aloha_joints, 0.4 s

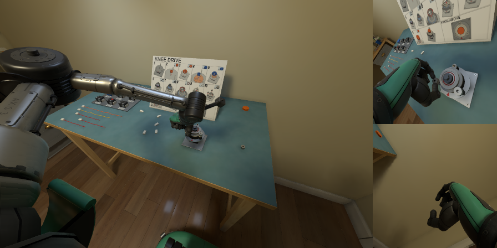R joints 102 117 -113 135 -10 -27 66, 453 -438 132, 62 -33 -71, 78 23 58, 15, tips 17 26 107, 17 68 108, 6 43 74, -10 40 66, -21 39 60. L joints 113 45 -115 120 62 -94 124, 469 190 68, -1 1 -100, -66 -75 0, 3, tips 16 -34 106, 19 -60 107, 6 -43 70, -9 -40 62, -21 -39 56. Torso joints 243. Base. Head 22 36. Camera 135 32 451, 67 30 -68, 37 -93 -5
[1.966, 0.785, -2.007, 2.095, 1.076, -1.637, 2.170, 0.03, 0.016, -0.034, 0.106, 0.019, -0.060, 0.107, 0.006, -0.043, 0.070, -0.009, -0.040, 0.062, -0.021, -0.039, 0.056, 1.784, 2.036, -1.979, 2.354, -0.171, -0.475, 1.155, 0.15, 0.017, 0.026, 0.107, 0.017, 0.068, 0.108, 0.006, 0.043, 0.074, -0.010, 0.040, 0.066, -0.021, 0.039, 0.060, 0.243, 0.000, 0.000, 0.000, 0.384, 0.627]

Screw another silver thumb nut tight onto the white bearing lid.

[2.042, 1.107, -2.101, 2.223, 0.922, -1.053, 1.274, 0.00, 0.020, -0.051, 0.096, 0.021, -0.047, 0.098, 0.006, -0.043, 0.065, -0.010, -0.040, 0.058, -0.021, -0.040, 0.053, 1.779, 2.031, -1.978, 2.350, -0.179, -0.476, 1.165, 0.15, 0.017, 0.026, 0.107, 0.017, 0.068, 0.108, 0.006, 0.044, 0.073, -0.010, 0.040, 0.066, -0.021, 0.040, 0.060, 0.244, 0.000, 0.000, 0.000, 0.383, 0.627]
